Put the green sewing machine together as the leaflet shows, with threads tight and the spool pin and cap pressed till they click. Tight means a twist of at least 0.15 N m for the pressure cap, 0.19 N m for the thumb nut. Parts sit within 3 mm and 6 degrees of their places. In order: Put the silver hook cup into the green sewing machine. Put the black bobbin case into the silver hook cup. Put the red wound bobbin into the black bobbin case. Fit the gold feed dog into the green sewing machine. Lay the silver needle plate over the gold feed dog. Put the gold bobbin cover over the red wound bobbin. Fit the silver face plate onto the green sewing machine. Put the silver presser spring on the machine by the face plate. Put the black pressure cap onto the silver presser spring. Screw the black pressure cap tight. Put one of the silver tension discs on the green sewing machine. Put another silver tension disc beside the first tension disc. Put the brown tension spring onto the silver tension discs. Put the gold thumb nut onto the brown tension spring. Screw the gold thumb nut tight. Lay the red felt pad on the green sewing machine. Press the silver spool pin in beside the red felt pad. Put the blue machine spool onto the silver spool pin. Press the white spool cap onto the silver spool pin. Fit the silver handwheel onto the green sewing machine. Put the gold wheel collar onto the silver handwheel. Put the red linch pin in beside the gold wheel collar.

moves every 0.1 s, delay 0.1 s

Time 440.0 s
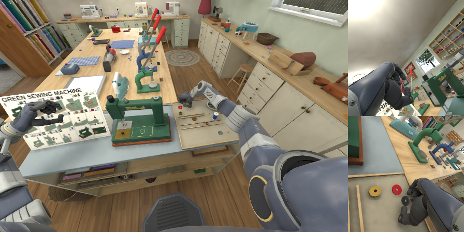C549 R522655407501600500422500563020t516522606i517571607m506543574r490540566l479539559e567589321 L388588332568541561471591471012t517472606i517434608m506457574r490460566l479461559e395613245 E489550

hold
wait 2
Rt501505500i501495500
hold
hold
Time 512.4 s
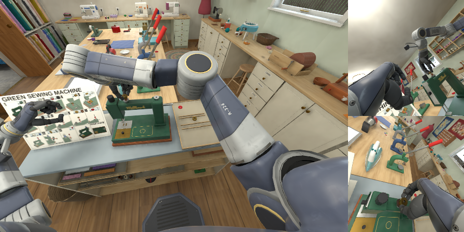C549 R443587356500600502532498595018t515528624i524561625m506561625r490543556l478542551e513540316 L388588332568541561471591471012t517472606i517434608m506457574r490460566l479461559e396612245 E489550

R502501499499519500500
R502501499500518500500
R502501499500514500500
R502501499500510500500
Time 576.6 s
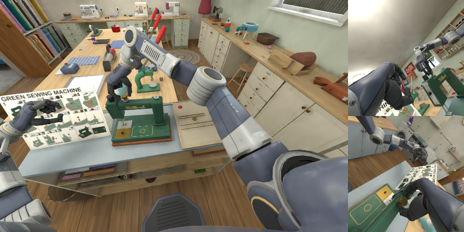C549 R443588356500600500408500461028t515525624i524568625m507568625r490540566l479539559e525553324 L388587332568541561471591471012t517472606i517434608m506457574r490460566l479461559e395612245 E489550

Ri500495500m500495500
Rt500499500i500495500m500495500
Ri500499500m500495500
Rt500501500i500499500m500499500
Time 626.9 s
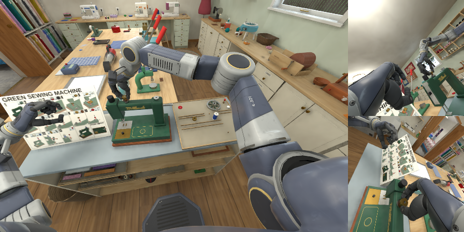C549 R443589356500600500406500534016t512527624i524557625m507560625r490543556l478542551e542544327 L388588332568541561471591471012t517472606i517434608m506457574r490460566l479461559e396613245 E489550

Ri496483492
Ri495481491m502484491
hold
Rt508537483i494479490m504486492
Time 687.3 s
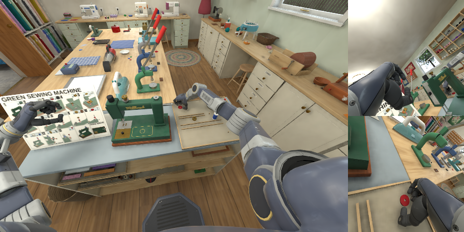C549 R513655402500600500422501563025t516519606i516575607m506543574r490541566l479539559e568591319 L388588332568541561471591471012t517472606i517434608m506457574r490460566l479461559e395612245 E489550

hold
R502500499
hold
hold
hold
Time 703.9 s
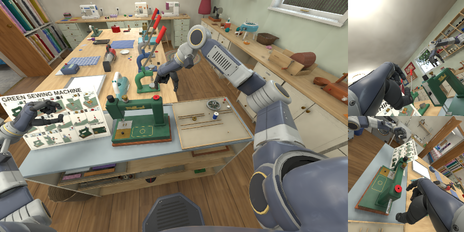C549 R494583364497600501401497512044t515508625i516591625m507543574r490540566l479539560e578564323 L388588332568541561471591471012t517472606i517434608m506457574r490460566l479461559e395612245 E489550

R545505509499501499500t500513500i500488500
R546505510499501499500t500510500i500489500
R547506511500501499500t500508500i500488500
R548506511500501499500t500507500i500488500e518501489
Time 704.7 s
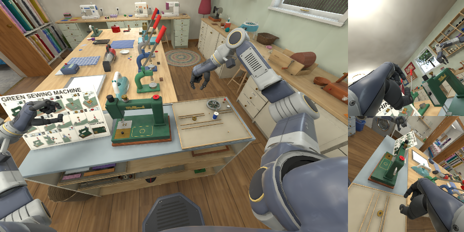C549 R534590375500600500401500515011t515529624i515566625m507543574r490540566l478539559e595568313 L388588332568541561471591471012t517472606i517434608m506457574r490460566l479461559e395612245 E489550

R539527511t500504499i500496499m499500500r500501500l501500500e507509492
R540526512t499492502i499509502r500500501l500500501e505505494
R539526511m500500502e502506496
R538526510i499507502r500500501e500506498
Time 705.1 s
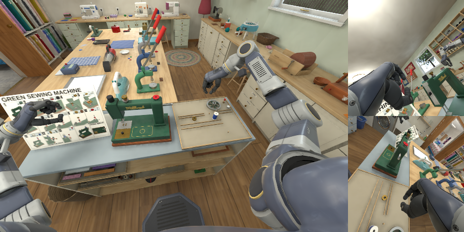C549 R551603380500600500401500515004t515533623i516561624m506543574r490540565l479539559e598573309 L388588332568541561471591471012t517472606i517434608m506457574r490460566l479461559e395613245 E489550

R539526511e498504501
R539527512e494502504
R533530511e491502506
R525534508e489504507
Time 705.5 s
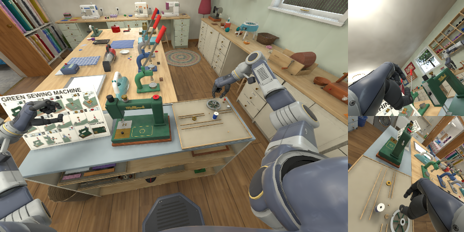C549 R568615385500600500401500515011t515528624i515565625m507543574r490540566l478539560e598575309 L388588332568541561471591471012t517472606i517434608m506457574r490460566l479461559e395613245 E489550

R516536505e489508506
R507533502e491510504
R503527500e492509503
R502521499e493506502
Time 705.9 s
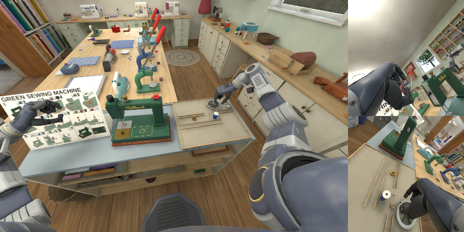C549 R574631388500600500401500515011t515528624i515565625m507543574r490540566l478539560e593578312 L388588332568541561471591471012t517472606i517434608m506457574r490460566l479461559e395612245 E489550

R501513498
R501506498
R500502499
hold
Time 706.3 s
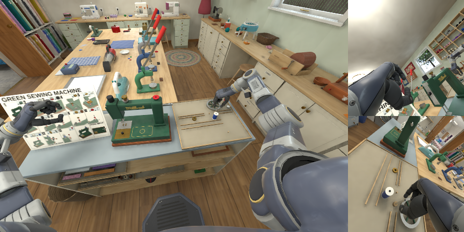C549 R575635387500600500401500515011t515528624i515565625m507543574r490540566l478539560e592580312 L388588332568541561471591471012t517472606i517434608m506457574r490460566l479461559e395612245 E489550

hold
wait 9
R499499498
hold
hold
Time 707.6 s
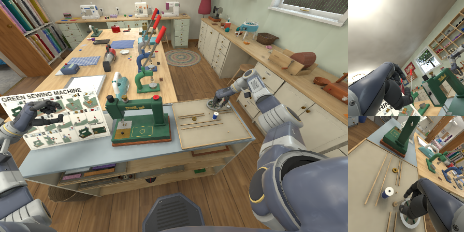C549 R574635388500600500401500515011t515528624i515565625m507543574r490540566l478539560e592580312 L388588332568541561471591471012t517472606i517434608m506457574r490460566l479461559e395612245 E489550

hold
R500500499
R500502498
hold
hold
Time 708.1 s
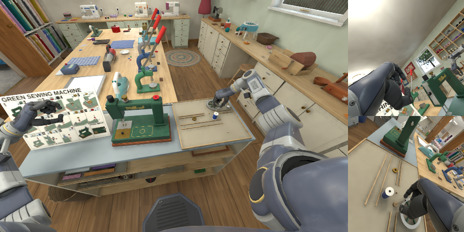C549 R574636387500600500401500515011t515528624i515565625m507543574r490540566l478539560e592580312 L388588332568541561471591471012t517472606i517434608m506457574r490460566l479461559e395612245 E489550

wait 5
Rt500506500i500495500
hold
Ri500495500
Rt500505500i501494500
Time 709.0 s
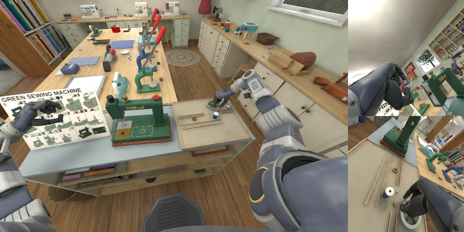C549 R574636387500600500401500515004t515533624i515561626m507543574r490540566l478539560e592581312 L388588332568541561471591471012t517472606i517434608m506457574r490460566l479461559e395612245 E489550

Rt500504500i501495500
Rt500504500i501494500
Rt500505500i501494500
Rt500501500i500496500
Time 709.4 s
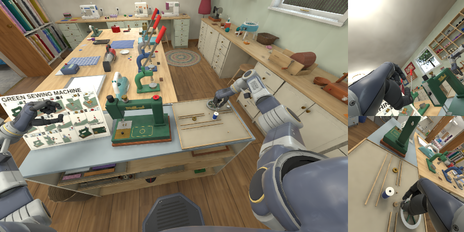C549 R574636387500600500401500515000t515537625i516555626m507543574r490540566l478539560e592581312 L388588332568541561471591471012t517472606i517434608m506457574r490460566l479461559e395612245 E489550

Rt501505498i501494497m500500499r500500499l501500499
Rt501511496i501489495m500500497r500500497l501500497
Rt502516494i503487494
Rm500500497r500500497
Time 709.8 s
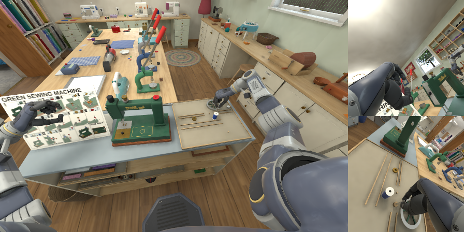C549 R574636387500600500401500515000t515538624i516554625m507543572r490540564l479539558e592581312 L388588332568541561471591471012t517472606i517434608m506457574r490460566l479461559e395612245 E489550

Rm500500497r500500497l500500498
Ri501486494m500500497l501500498
Rm500500497r500500497l501501498
Rm500500497r500500497l500501498
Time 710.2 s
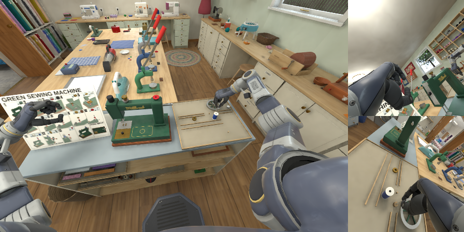C549 R574636387500600500401500515000t515538624i517554625m507543568r490540561l479540555e592581312 L388588332568541561471591471012t517472606i517434608m506457574r490460566l479461559e395612245 E489550

hold
Rm500500497r500501497l500500498
hold
Rt503514495i502487495m500501497l500501498
hold
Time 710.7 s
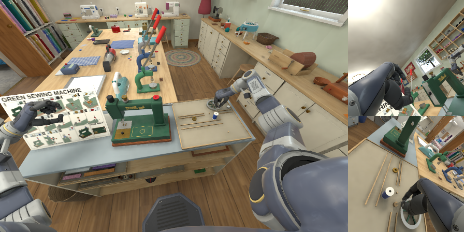C549 R574636387500600500401500515000t515538624i516554625m507544565r490541557l479540552e592581312 L388588332568541561471591471012t517472606i517434608m506457574r490460566l479461559e395612245 E489550

R500498499r499501499
R499496499
R499493499
R500490498r500502499
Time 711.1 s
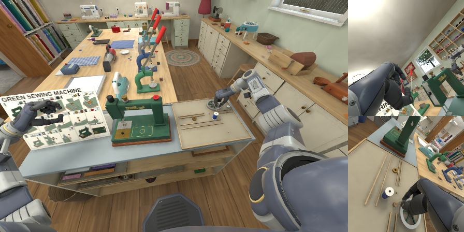C549 R574635387500600500401500515000t515538624i516554625m507545563r490542556l478541551e592580312 L388588332568541561471591471012t517472606i517434608m506457574r490460566l479461559e395612245 E489550

R501489498
R501488499
R501488499
R500488499
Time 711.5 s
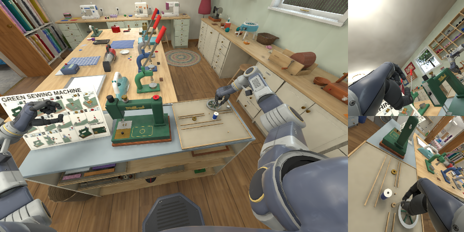C549 R574630388500600500401500515000t515539624i516554625m507545563r490543556l478541551e593578312 L388588332568541561471591471012t517472606i517434608m506457574r490460566l479461559e395612245 E489550

R500492499
R500496499
hold
hold
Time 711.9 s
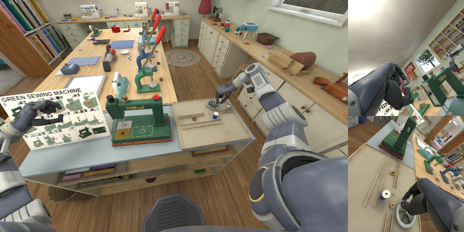C549 R574628388500600500401500515000t515539624i516554625m507545563r490543556l478541551e594577312 L388588332568541561471591471012t517472606i517434608m506457574r490460566l479461559e395612245 E489550

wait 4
R499495498
R499489498
R499481499
R497474499
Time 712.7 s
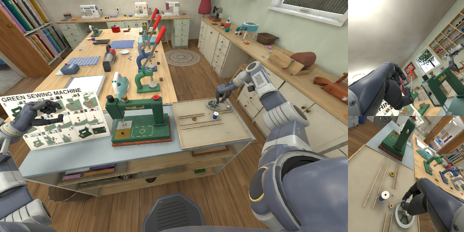C549 R574623388500600500401500515000t515539624i516554625m507545563r490543556l478541551e594576312 L388588332568541561471591471012t517472606i517434608m506457574r490460566l479461559e395612245 E489550

R495468498
R492465496e504485500
R483467493
R473472490
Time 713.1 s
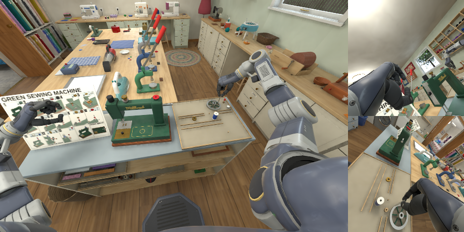C549 R570609387500600500401500515000t515539624i516554625m507545563r490543556l478541551e597571311 L388588332568541561471591471012t517472606i517434608m506457574r490460566l479461559e395612245 E489550

R466476487
R464478486
R463478487e500496500
R463477488e497493503
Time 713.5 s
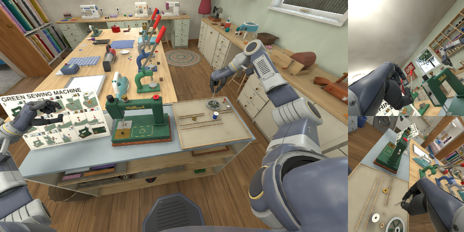C549 R554599382500600500401500515000t515539624i516554625m507545563r490543556l478541551e598570310 L388588332568541561471591471012t517472606i517434608m506457574r490460566l479461559e395612245 E489550

R464476488e495493504
R464476489e493492506
R464477489e491491508
R463477489e489490509
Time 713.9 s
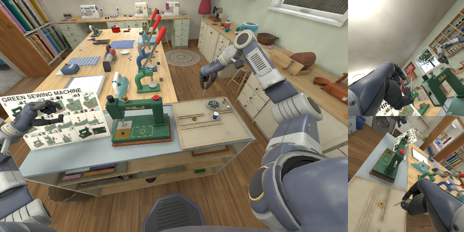C549 R540591378500600500401500515000t515539624i516554625m507545563r490543556l478541551e596568312 L388588332568541561471591471012t517472606i517434608m506457574r490460566l479461559e395612245 E489550

R463477489e487489510
R464477488e486489510
R465476487e486487510 Le500502501
R465475486e485485510
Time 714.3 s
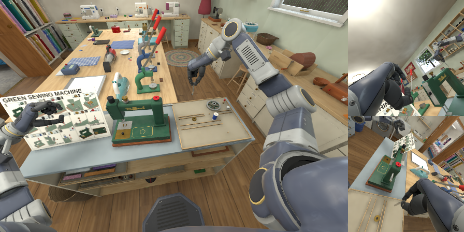C549 R524582373500600500401500515000t515539624i516554625m507545563r490543556l478541551e591564316 L388589332568541561471591471012t517472606i517434608m506457574r490460566l479461559e395613245 E489550

R465476488e482486510
R464478489e480486510
R463486489e479489510
R461491488e479491509
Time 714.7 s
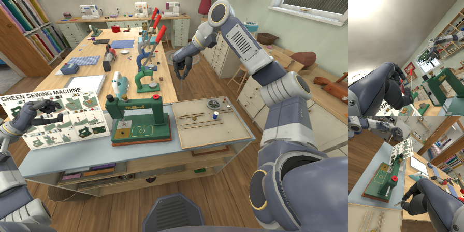C549 R507570368500600500401500515000t515539624i516554625m507545563r490543556l478541551e584556320 L388587332568541561471591471012t517472606i517434608m506457574r490460566l479461559e395612245 E489550

R460494486
R460496485
R464499486
R471503488
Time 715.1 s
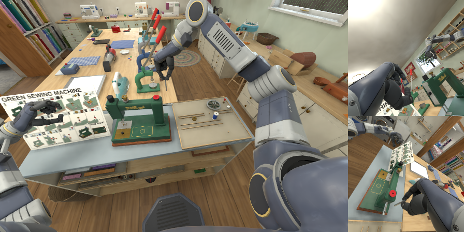C549 R489569363500600500401501515000t515539624i516554625m507545563r490543556l478541551e574553324 L388588332568541561471591471012t517472606i517434608m506457574r490460566l479461559e395612245 E489550

R478507492e488500503
R484510494
R491507496
R496504498
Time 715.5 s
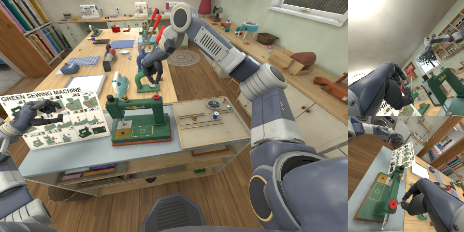C549 R480572360501600500401501515000t515539624i516554625m507545563r490543556l478541551e569552326 L388588332568541561471591471012t517472606i517434608m506457574r490460566l479461559e395612245 E489550

hold
R501500499
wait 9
R503500499
hold
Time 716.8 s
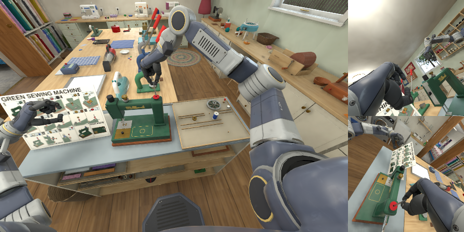C549 R479572360500600500401500515000t515539624i516554625m507545563r490543556l478541551e568553326 L388588332568541561471591471012t517472606i517434608m506457574r490460566l479461559e395612245 E489550

R502499499
hold
hold
R501501499500500501500
R502502499500500502500
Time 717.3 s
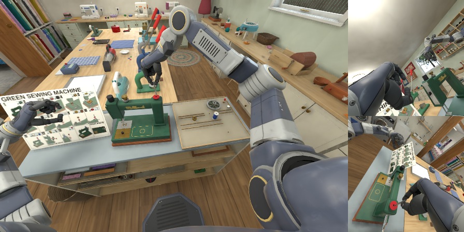C549 R479572360500600500401500515000t515539624i516554625m507545563r490543556l478541551e568553326 L388588332568541561471591471012t517472606i517434608m506457574r490460566l479461559e395612245 E489550

R502502500500500503500
R502503500499500503500
R502503500499500502500
R502502500500500502500
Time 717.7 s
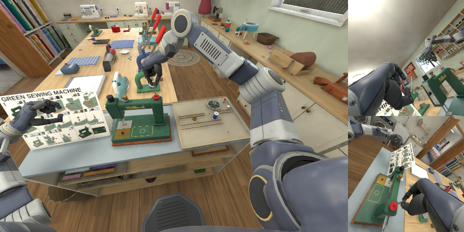C549 R479574360497600499401497515000t515539624i516554625m507545563r490543556l478541551e569556326 L388588332568541561471591471012t517472606i517434608m506457574r490460566l479461559e395612245 E489550

hold
hold
R501500499
hold
hold
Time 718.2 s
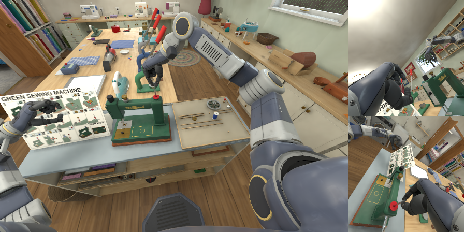C549 R479575360495600499401495515000t515539624i516554625m507545563r490543556l478541551e570557326 L388588332568541561471591471012t517472606i517434608m506457574r490460566l479461559e395612245 E489550

hold
hold
hold
hold
R503499498
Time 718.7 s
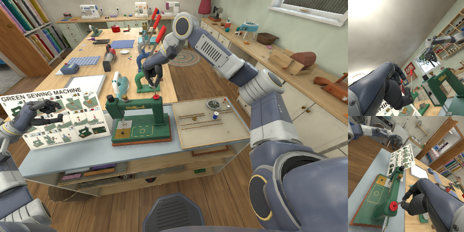C549 R479575360495600499401495515000t515539624i516554625m507545563r490543556l478541551e570557326 L388588332568541561471591471012t517472606i517434608m506457574r490460566l479461559e395612245 E489550

hold
hold
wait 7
R501500498
hold
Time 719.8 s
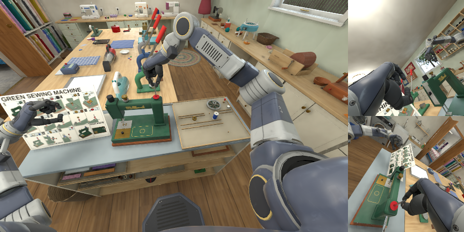C549 R480574360495600499401495515000t515539624i516554625m507545563r490543556l478541551e570557326 L388588332568541561471591471012t517472606i517434608m506457574r490460566l479461559e395612245 E489550

R501501499
R502501499
hold
hold
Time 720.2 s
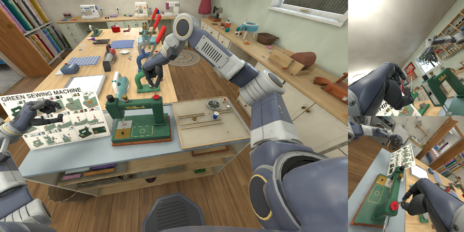C549 R480575360495600499401495515000t515539624i516554625m507545563r490543556l478541551e570557326 L388588332568541561471591471012t517472606i517434608m506457574r490460566l479461559e395612245 E489550

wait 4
R500499499
R500500499
hold
R501501499
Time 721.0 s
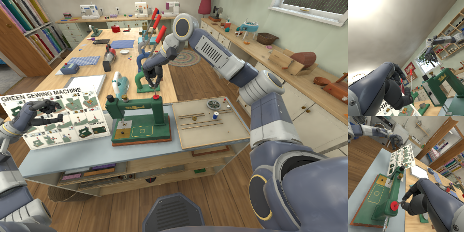C549 R479575360495600499401495515000t515539624i516554625m507545563r490543556l478541551e570557326 L388588332568541561471591471012t517472606i517434608m506457574r490460566l479461559e395612245 E489550

R501502499
R501502499
hold
hold
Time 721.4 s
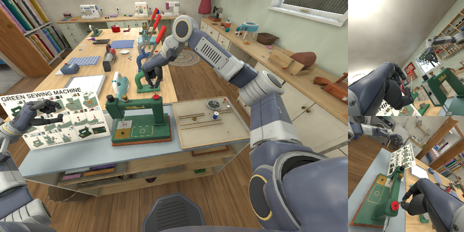C549 R479576360495600499401495515000t515539624i516554625m507545563r490543556l478541551e570558326 L388588332568541561471591471012t517472606i517434608m506457574r490460566l479461559e395612245 E489550

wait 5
R502501499
R503502499
R502502499
R501502499
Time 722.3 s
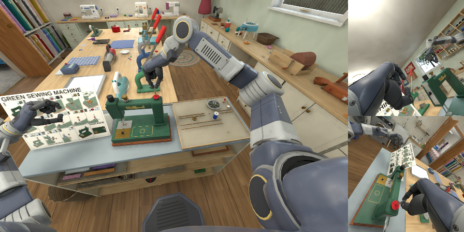C549 R480577360495600499401495515000t515539624i516554625m507545563r490543556l478541551e570558326 L388588332568541561471591471012t517472606i517434608m506457574r490460566l479461559e395612245 E489550

R501502499
R501502499
hold
hold
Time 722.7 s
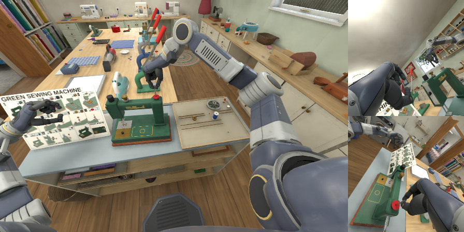C549 R480578360495600499401495515000t515539624i516554625m507545563r490543556l478541551e570559326 L388588332568541561471591471012t517472606i517434608m506457574r490460566l479461559e395612245 E489550

hold
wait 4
Rt504521492i504478490r500500501
Rt505528487i506471485
Rt505529486i506471484
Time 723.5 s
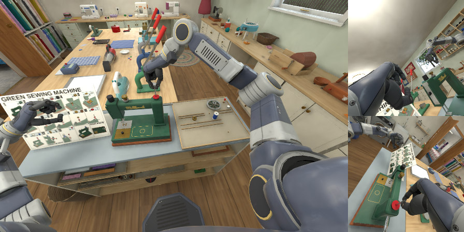C549 R479578360495600499401495515000t515539624i517553625m507545563r490543556l478541551e570559326 L388588332568541561471591471012t517472606i517434608m506457574r490460566l479461559e395612245 E489550

Ri506471484
Rr500500499
hold
hold
R502501499
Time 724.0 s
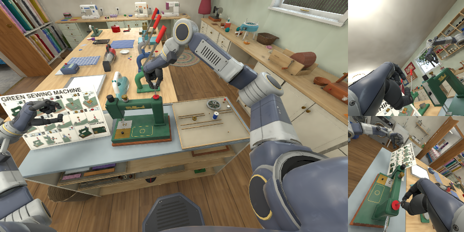C549 R479578360495600499401495515000t515539624i516553625m507545563r490543556l478541551e570559326 L388588332568541561471591471012t517472606i517434608m506457574r490460566l479461559e395612245 E489550

R502503499
R502503499
R502504499
R501505499
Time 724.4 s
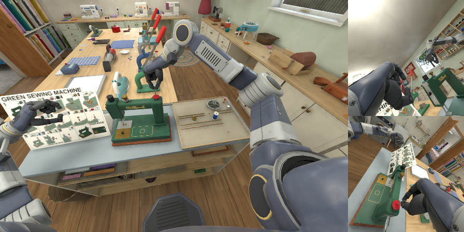C549 R480579360495600499401495515000t515539624i516553625m507545563r490543556l478541551e571560326 L388588332568541561471591471012t517472606i517434608m506457574r490460566l479461559e395612245 E489550

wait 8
R501505499
hold
R501506499
hold
hold
R501506499
hold
hold
hold
hold
hold
R502504499
R502502499
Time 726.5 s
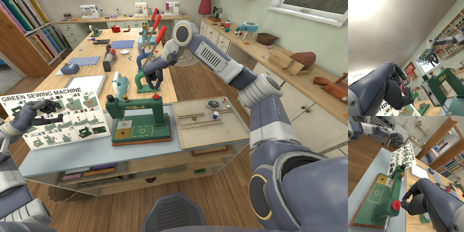C549 R479579360494600499401495515000t515539624i516553625m507545563r490543556l478541551e570560326 L388587332568541561471591471012t517472606i517434608m506457574r490460566l479461559e395612246 E489550

R501501499
R501500499
R502499499
R502498499e501496500
